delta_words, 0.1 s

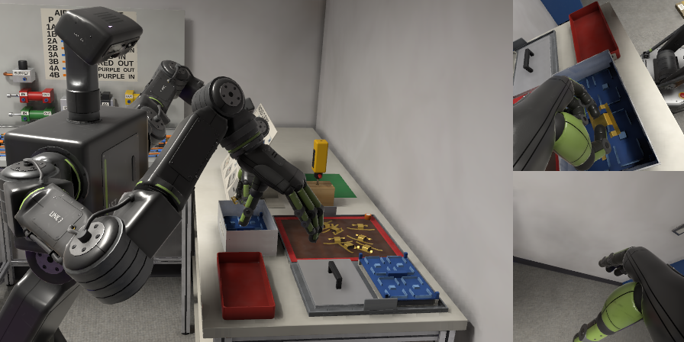R 55 390 868, 0 100 0, 97 0 -24, 96, tips 15 -12 123, 21 106 124, 4 106 125, -13 107 122, -28 104 102. L -19 650 1594, -26 96 5, -24 -11 96, 3, tips 18 -33 106, 18 -59 107, 6 -43 68, -10 -41 61, -21 -40 55. Base. Camera 754, 2 33 94, 100 -5 0

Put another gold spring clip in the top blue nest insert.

R right 0t500500500 L left 15 down 31 away 9 tipnear 3 cw 5 tipright 2 close 2t500499499i500502499m500500500r500500501l501500501 B500500500
